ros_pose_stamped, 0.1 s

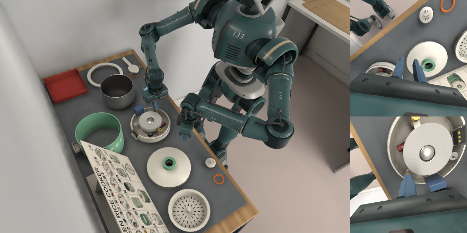R 437 -45 78, 0 0 -100, 100 -1 0, 0. L 423 200 143, 0 0 -100, 72 70 0, 24. Base. Camera 806 659 1046, -35 -50 -79, -86 52 5
right_pose: {position: {x: 0.4371, y: -0.0448, z: 0.0780}, orientation: {x: 0.710, y: 0.704, z: 0.000, w: 0.001}}
right_gripper: {position: 0.0000}
left_pose: {position: {x: 0.4228, y: 0.2003, z: 0.1430}, orientation: {x: -0.389, y: -0.921, z: 0.000, w: 0.001}}
left_gripper: {position: 0.0238}
base: {forward: 0.0000, left: 0.0000, turn_left: 0.000}

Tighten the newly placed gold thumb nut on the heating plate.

right_pose: {position: {x: 0.4380, y: -0.0446, z: 0.0810}, orientation: {x: 0.718, y: 0.696, z: 0.000, w: 0.001}}
left_pose: {position: {x: 0.4235, y: 0.2003, z: 0.1432}, orientation: {x: -0.389, y: -0.921, z: 0.000, w: 0.001}}
